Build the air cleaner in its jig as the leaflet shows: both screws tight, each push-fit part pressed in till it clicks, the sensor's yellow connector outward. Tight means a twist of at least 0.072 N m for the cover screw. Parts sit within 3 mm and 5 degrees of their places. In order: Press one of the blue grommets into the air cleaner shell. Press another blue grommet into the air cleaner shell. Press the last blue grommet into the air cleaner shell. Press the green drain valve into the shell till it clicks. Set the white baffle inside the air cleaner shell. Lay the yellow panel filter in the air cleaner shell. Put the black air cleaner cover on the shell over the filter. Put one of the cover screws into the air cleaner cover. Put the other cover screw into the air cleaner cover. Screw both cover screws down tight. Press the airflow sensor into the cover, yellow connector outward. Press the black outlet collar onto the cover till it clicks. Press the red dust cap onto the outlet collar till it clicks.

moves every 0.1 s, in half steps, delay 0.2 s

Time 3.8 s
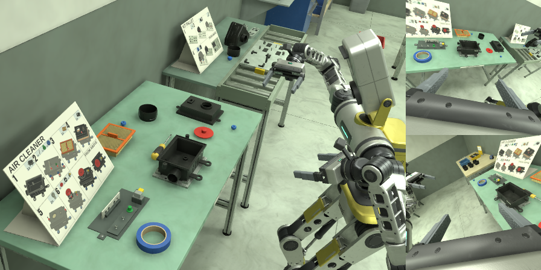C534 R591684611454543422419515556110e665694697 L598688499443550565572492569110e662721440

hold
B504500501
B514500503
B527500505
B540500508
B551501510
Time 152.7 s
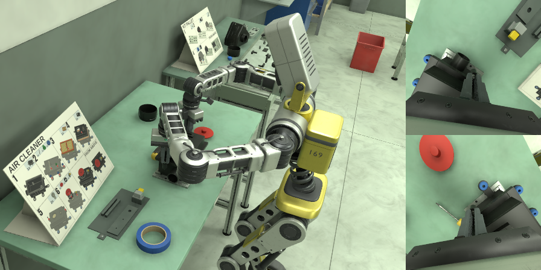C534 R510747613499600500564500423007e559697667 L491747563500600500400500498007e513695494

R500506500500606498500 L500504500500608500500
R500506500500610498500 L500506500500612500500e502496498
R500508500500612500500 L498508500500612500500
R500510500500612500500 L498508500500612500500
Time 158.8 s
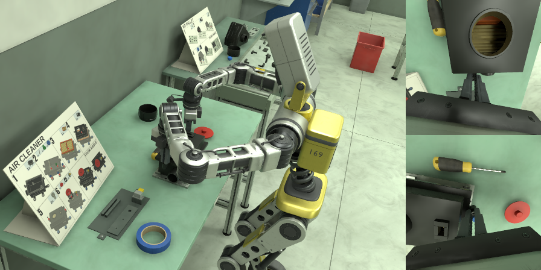C534 R510747613499600500506500600007e559699667 L491747563500600500574500433008e513695494

R500508500500612498500 L498508500498614500500
R500508498500612500500 L498508502498612500500
R500508498500612500500e500506500 L498506502500612498500e500496500
R500506498498614498500e500504500 L500504502500614498500
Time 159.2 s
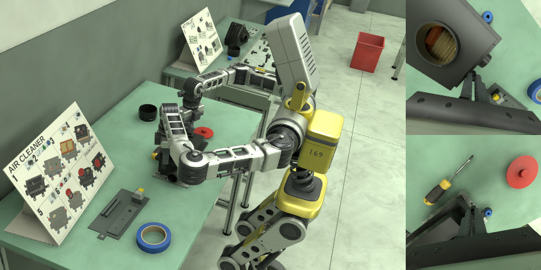C534 R510747614499600500578500563007e559700667 L491748563499600500500500400008e513696494

R500504498498614498500 L501502504500612498500
R500502498500604500500 L501500504500604500500
R498502498500566500500 L503500504502568500500
R498502500
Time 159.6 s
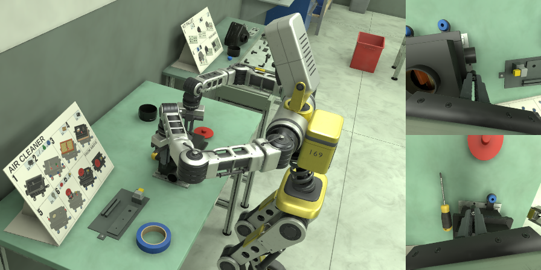C534 R511747614500600500599500484007e559700667 L491748562500600499426499432008e513695494

hold
hold
R500502500500500500510 L501500504500502500510
R500502500500500500506 L501500504500502500506
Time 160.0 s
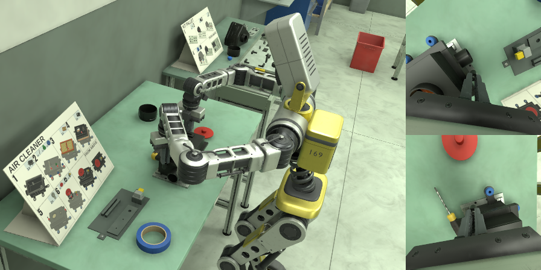C534 R510747613500600500590500456008e559700666 L491748562499600500410499457008e513695494

hold
R500500500
hold
hold
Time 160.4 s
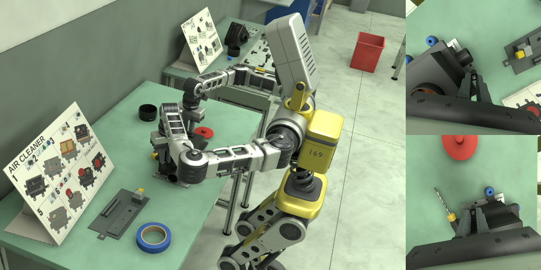C534 R510748613500600500590500456014e559701666 L491748563499600500409499458014e513695494

R500488500 L500486498
R500472502 L500470498500498498500
R503452506500496500500 L497454493500488498503
R508440519504488499505 L493450485498476498506
R518448550510466498500e519446527 L484470468496456499500
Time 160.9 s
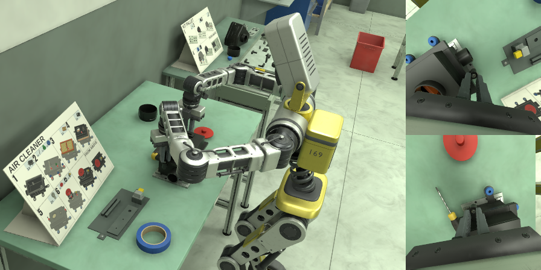C534 R510745614500600500590500456014e559699666 L491744563500600500410500457014e513694494

R526464583513444495505e535444546 L475496456495438497505
R531472598518436497500e547448554 L472508450495428495500
R531472598518434499504e556452557 L472510450495426493504
R529472596518434501500e560468556 L474512448497428493500
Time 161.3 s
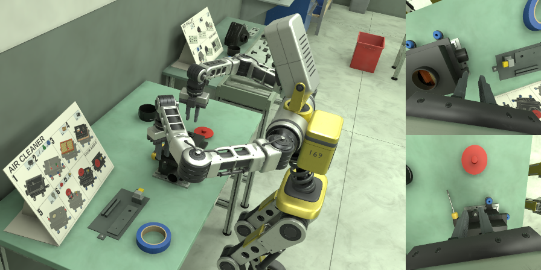C534 R514734624501600506598501479023e563689672 L488738556502600498427500431025e514692492

R527472597519434502504e564482555 L472510450497428493505
R529474596517434505500 L473508452498428492500
R527472597518432507504 L473508454499428494504
R526472595516432509500 L473510454501428494500
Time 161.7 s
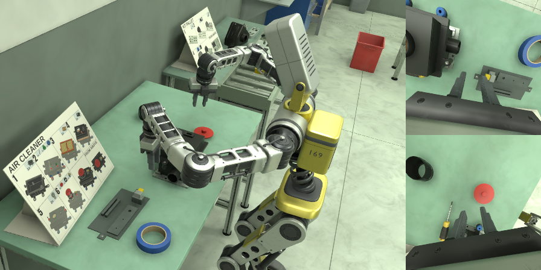C534 R521728645493598519596501528031e576682684 L481740546509600498474500403034e517693487

R524472591514434511504 L473510454501428494504
R522476583512440512500 L473512456501428494500
R520478572510448510500 L477516464503428493503
R514484552507462507500 L480522471505428495500e515504481
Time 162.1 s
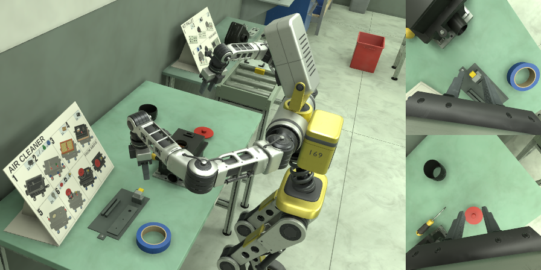C534 R526722665476594522570501571039e596683696 L475742535514599504529500404042e519694483

R508490531505476505500 L484528479505428495500e516504479
R505496513502488502500 L488534490505432495500
L494538501506440497500
L499530506504456499500
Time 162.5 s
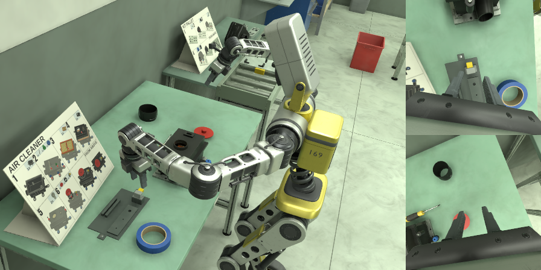C534 R530718677464591519546500589039e611686701 L471747529513598515574500433045e522696479

L501520506502474500500
L501510504502488500500
hold
hold
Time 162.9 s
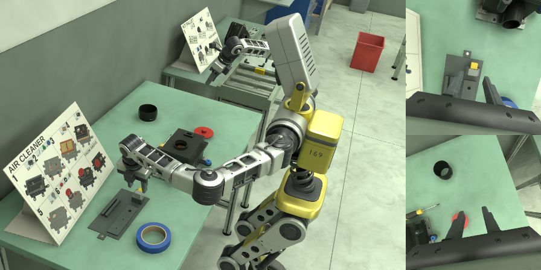C534 R530718678464591518545500590039e611686701 L470753530509597522593500462045e524698476

hold
hold
hold
L500498500
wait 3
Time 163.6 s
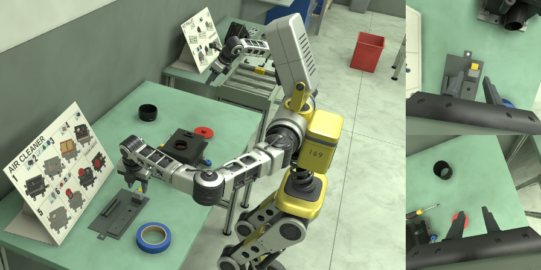C534 R530718678464591518545500589039e611686701 L470754530509597522593500464045e525698476

L500510500
L502520502
L503530506
L502534508
L502532508
